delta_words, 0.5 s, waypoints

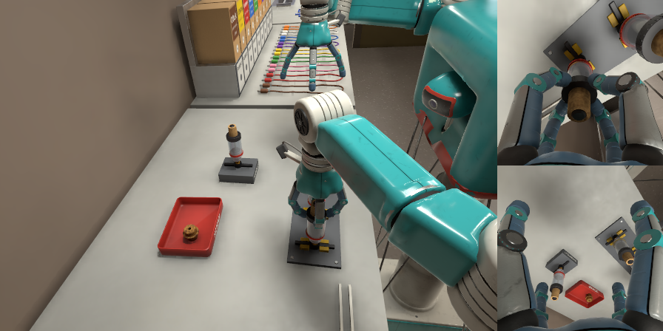R 129 308 726, 0 100 0, -16 0 -99, 126, tips 0 -73 123, 72 0 123, 0 72 123, -72 0 123. L 86 448 394, 0 100 0, 8 0 100, 31, tips 0 21 122, 22 0 122, 0 -24 122, -23 0 122. Base. Camera 564, -6 63 78, 99 10 0

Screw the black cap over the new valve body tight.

R right 0 tipaway 0 L down 1 cw 19 close 15t500468477i457500463m500542466r541500466 B500500499
